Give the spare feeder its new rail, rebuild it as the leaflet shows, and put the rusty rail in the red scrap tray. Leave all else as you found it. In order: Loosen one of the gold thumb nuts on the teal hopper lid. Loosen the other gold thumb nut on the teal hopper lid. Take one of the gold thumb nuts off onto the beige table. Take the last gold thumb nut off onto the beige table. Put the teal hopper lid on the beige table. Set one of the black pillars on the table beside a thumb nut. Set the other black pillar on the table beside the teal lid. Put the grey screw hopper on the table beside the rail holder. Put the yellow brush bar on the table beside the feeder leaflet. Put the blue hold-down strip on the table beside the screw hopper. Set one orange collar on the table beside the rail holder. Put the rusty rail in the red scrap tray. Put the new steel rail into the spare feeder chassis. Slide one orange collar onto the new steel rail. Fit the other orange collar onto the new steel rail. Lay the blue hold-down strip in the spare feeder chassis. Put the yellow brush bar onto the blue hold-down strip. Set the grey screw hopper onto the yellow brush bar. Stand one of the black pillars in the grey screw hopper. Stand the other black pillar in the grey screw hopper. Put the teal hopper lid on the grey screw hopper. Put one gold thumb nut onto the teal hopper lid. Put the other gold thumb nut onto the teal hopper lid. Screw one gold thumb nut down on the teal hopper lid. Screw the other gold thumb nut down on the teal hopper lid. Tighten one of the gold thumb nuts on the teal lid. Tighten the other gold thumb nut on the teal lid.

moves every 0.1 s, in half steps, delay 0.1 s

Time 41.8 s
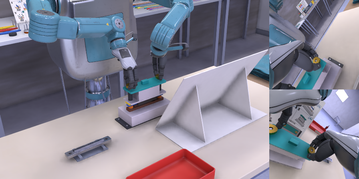C527 R493638541500600500538500408024t515525624i524564625m506564625e427574520 L522638561500600500519500402023t515473624i524436626m506435625e547574599

R500500500500482500500t501515496m500493497 L500500500500482500500m500507497
R500500500500440500500t501511498i499495499m500494498e447480487 L498500500500440500500
R500500500500404500500 L498500500500404500500e552506540
R500500500500390500500t500512497 L498500500500390500500
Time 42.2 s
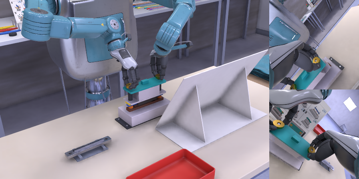C527 R493638541500600500570500429023t516526624i524564625m507563625e417571518 L522638561500600500556500417022t515473624i524437626m506435625e553575603

R498500500500392500500t500514496i499494498m499493497e422470495 L498500499500392500500e566502564
R499500502500404500500t500516496i499493498m499492497 L500500498500404502500
R499500502500414500500t500515496e483448504 L500500498500416502500e551494563
R498500500502424500500 L500500498500426500500
